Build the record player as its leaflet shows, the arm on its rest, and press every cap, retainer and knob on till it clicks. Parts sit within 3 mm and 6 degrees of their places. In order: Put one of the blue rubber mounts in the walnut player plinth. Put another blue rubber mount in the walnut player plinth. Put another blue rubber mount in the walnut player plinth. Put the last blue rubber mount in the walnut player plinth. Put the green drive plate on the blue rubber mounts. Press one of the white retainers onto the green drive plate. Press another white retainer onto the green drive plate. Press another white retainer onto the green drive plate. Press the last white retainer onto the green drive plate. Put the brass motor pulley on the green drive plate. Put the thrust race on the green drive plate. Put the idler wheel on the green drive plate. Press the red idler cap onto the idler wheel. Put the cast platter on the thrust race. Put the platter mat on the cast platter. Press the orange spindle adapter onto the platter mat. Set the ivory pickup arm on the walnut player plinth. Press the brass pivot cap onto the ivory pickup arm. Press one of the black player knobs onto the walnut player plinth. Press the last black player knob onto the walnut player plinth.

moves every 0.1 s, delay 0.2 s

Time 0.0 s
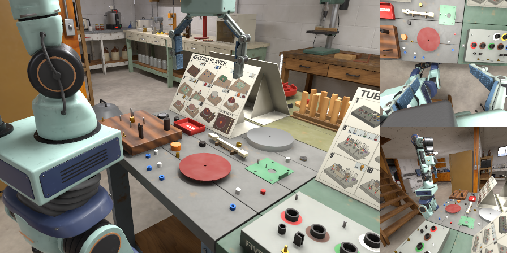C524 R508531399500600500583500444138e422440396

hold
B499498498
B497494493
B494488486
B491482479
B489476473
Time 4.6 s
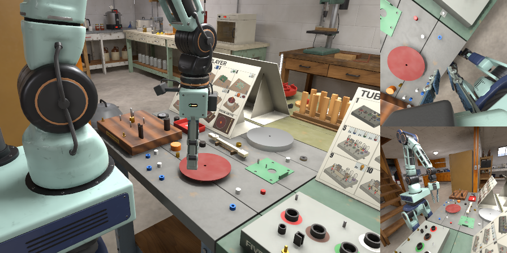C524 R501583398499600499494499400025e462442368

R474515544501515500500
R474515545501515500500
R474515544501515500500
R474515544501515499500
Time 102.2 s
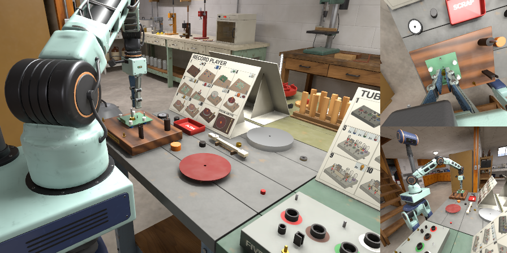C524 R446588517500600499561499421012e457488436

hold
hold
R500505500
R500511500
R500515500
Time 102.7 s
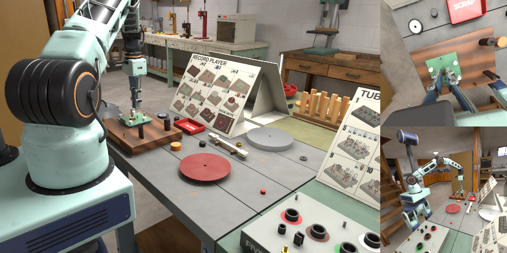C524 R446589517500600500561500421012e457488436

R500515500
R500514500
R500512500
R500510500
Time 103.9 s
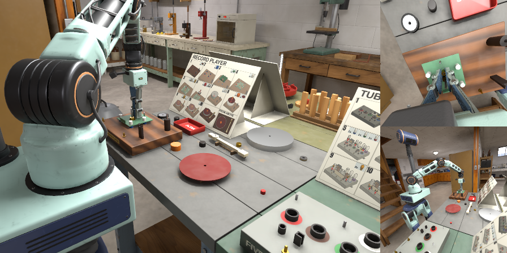C524 R446599517500600500561500421013e457493438

hold
hold
R500498500
R501494500
R500485501
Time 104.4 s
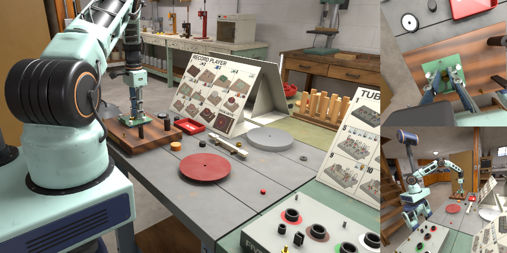C524 R446599518500600500561500421025e457493438

R500475500
R500469500e502487493
R500467500e502487493
R500473500e500491495
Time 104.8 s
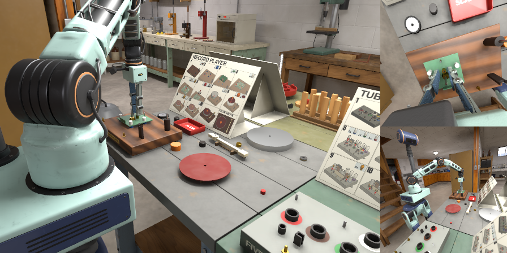C524 R446595518500600500561500421026e457490437

R499482500e499494497
R500491500
R500496500
hold
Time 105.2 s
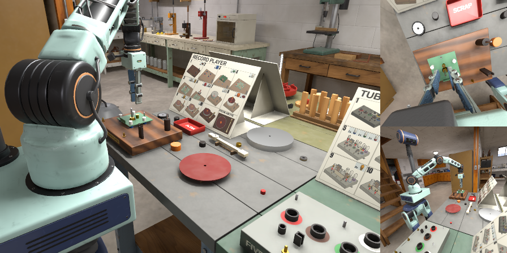C524 R446582517500600500561500421026e458486434

hold
hold
B501502500
B502506500
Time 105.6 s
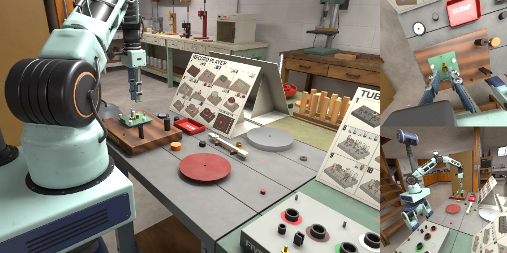C524 R446581517500600500561500421026e457485434

B505512500
R500501501 B507518500
B510523500
B512527500
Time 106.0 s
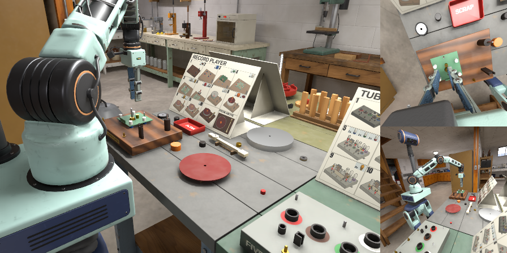C524 R445581520500600500561500421026e457485437

B513531500
B513533500
B514535500
B515535500
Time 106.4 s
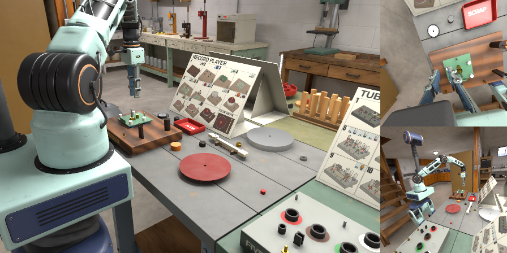C524 R441581534500600500561500421026e454485449

B514534500
B513531500
B512528499
B510524499
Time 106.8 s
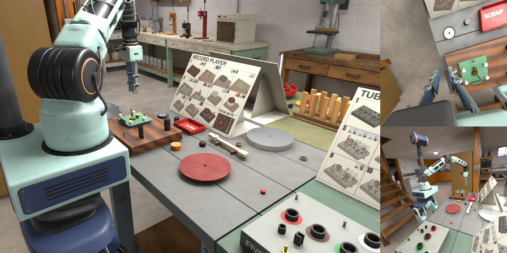C524 R437581550500600500561500421026e449485465

B508519500
B505513500
B503507500
hold
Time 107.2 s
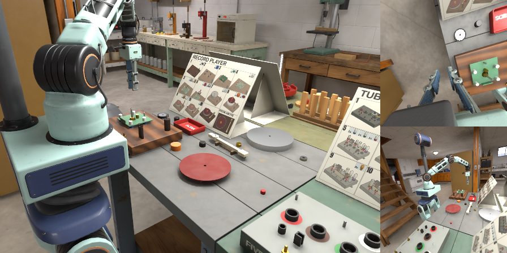C524 R435581560500600500561500421026e446485477

hold
hold
hold
R500494500
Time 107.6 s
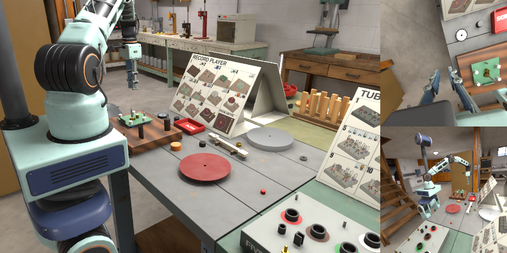C524 R434581561500600500561500421026e446485478

R503486498
R513480491
R525479483
R536484476
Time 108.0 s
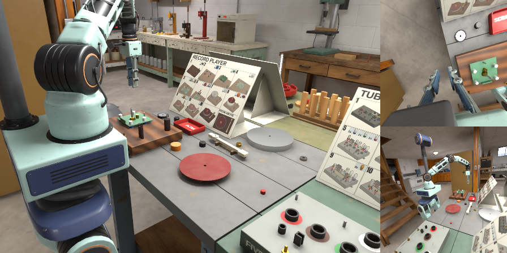C524 R435577561500600500561500421026e446484477

R542491471
R544497470
R544499471
R545502470
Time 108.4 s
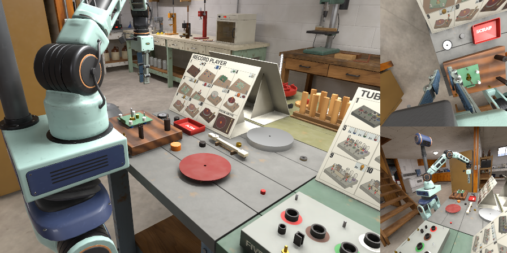C524 R452571550500600501561501421026e454473468

R545504470499500500503
R545505470
R544505470500500500504
R543506470e520494480
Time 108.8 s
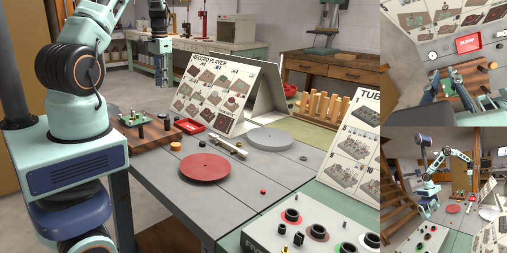C524 R469572539500600500561501421026e462467459

R543507471
R543508471
R544508470499500500505
R543508471
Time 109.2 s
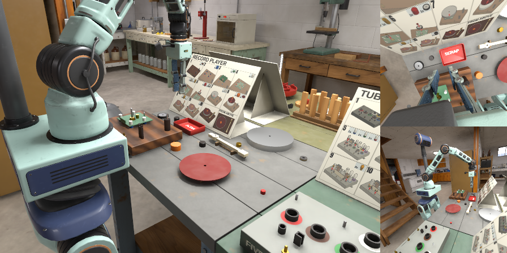C524 R491575525499600501561501421030e471464450

R543509471
R544510471500500499500
R543510471500500499504
R543510470
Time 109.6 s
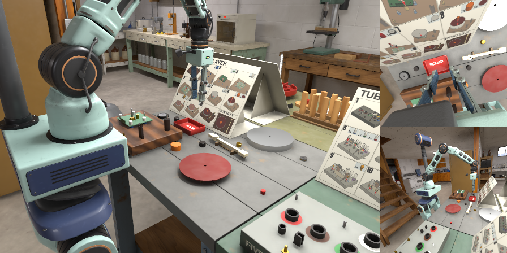C524 R510579512499600500561500421035e478464444

R544510471
R544510471
R542511472e522512485
R543511471e522513485
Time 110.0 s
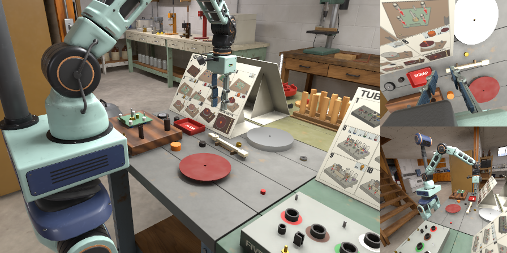C524 R530583499500600500561500421039e487467438

R543511471
R543512471
R542512472
R543512471
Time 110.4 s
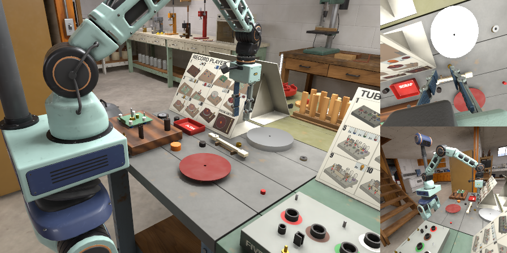C524 R547588488500600500561500421039e496473433

R544513470
R543513471
R543514472
R543515471
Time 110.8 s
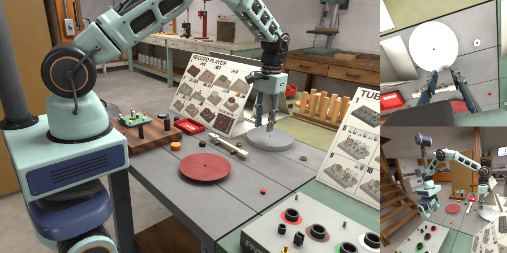C524 R568594474499600500561500421039e505482428

R541515472
R539514474
R535514477
R526511483
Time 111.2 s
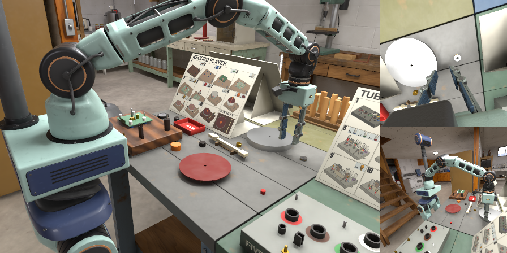C524 R587600462499600500561500421039e514496424

R516507489
R508503495500500499500
hold
hold
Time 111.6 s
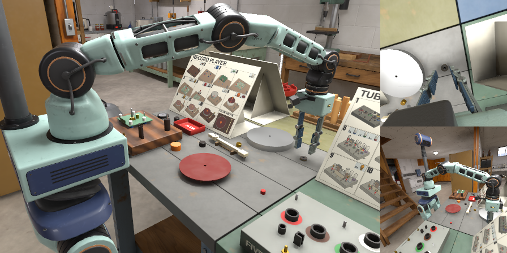C524 R596604456499600500561500421039e519510423

hold
hold
hold
hold
R500500499
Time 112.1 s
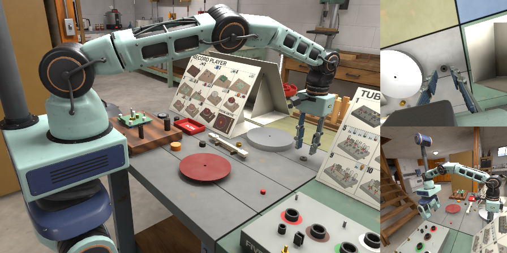C524 R597604456500600500561500421039e519510423

hold
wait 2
R500504500
R500508500
R499514500
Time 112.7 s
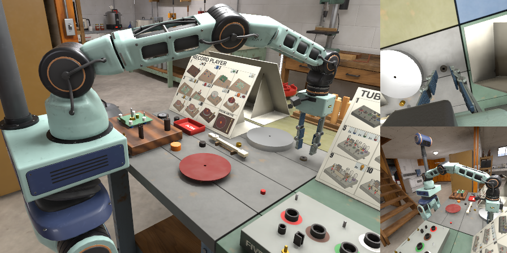C524 R597604455500600500561500421039e519510423

R499517500
R499516500
R500511500
hold
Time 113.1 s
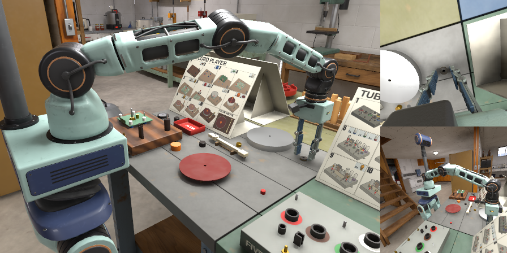C524 R597611455500600500561500421039e520513423

hold
hold
R500500500500500500494
hold
hold
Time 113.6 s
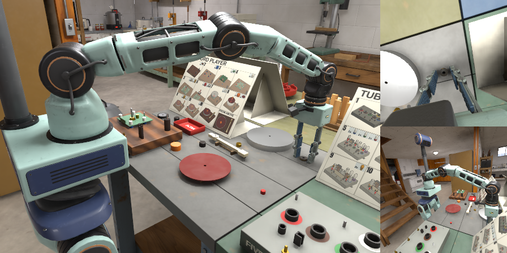C524 R596612455500600500561500421039e520515423

hold
R500500500500500500466
hold
hold
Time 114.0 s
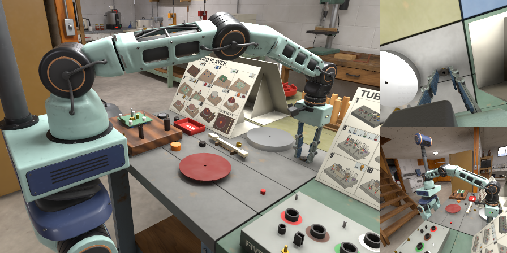C524 R596612455500600500561500421033e520515423

hold
hold
hold
R500494500
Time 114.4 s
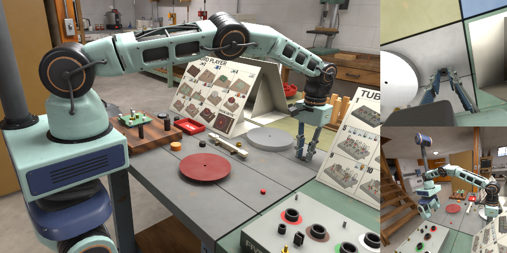C524 R596612455500600500561500421023e520515423

R498486501
R488477504
R476472509e490457493
R466471514
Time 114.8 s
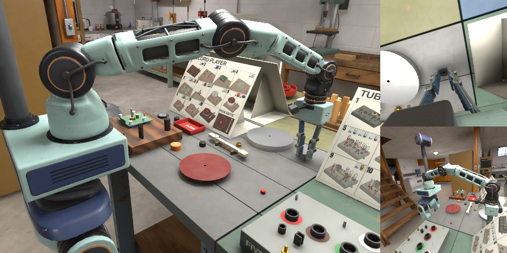C524 R596610455500600500561500421023e520512423

R459475517
R455479518
R453482518
R453484518
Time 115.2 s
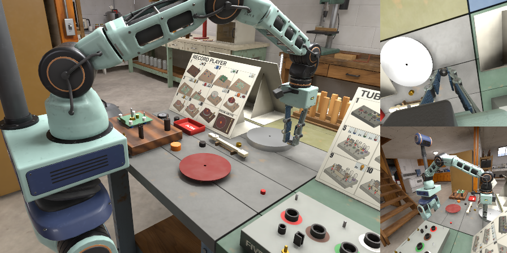C524 R582598461501600500561499421023e513491421

R453485518
R453486519
R453487519
R453489519
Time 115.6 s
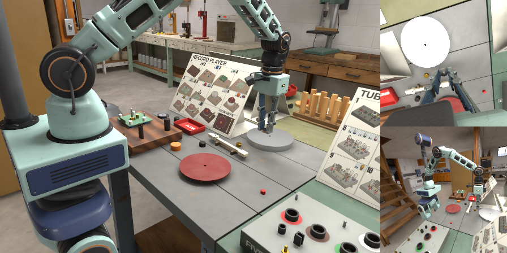C524 R562591468501600500561499421023e502475422

R453489519
R452489520
R451490520
R453491519
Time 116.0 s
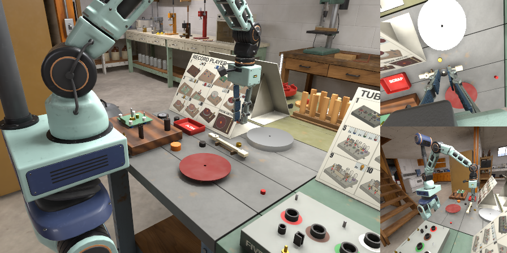C524 R544586475501600500561500421023e491464425

R452491519
R452492519e480489504
R453493519
R452493519
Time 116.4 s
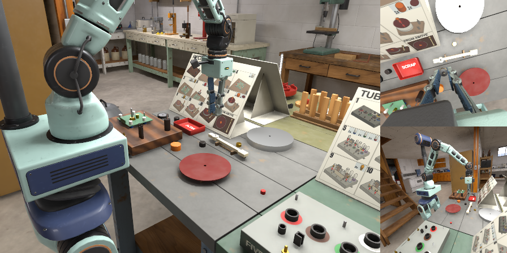C524 R522582483501600500561500421023e480457428

R451493520
R451494519
R453495519
R453496519
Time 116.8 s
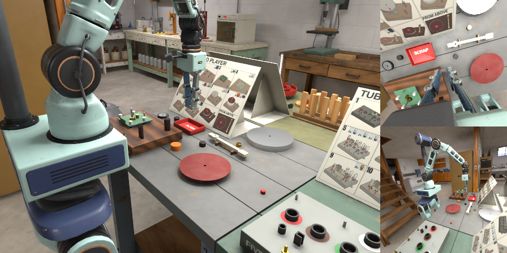C524 R498579493501600500561500421023e470453431

R452496519
R450497519
R451498519
R451499519
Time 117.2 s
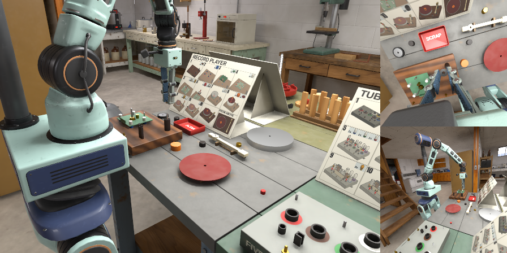C524 R477577501500600500561500421023e462451434

R453501519
R455503518
R460504516500500501500
R471505512
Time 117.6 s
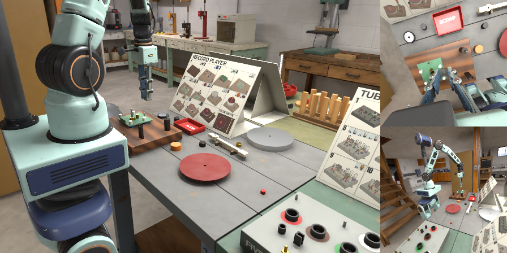C524 R455576509500600500561500421023e455452440

R482505507e499505509
R492502503e502503503
hold
hold
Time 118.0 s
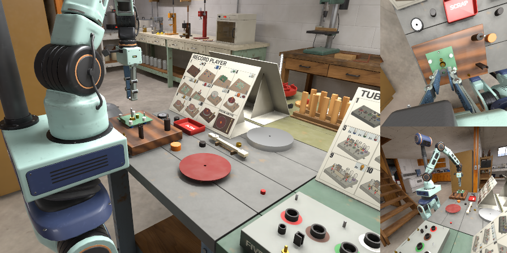C524 R442578514500600500561500421023e452454446

hold
hold
R500507500
R499514500
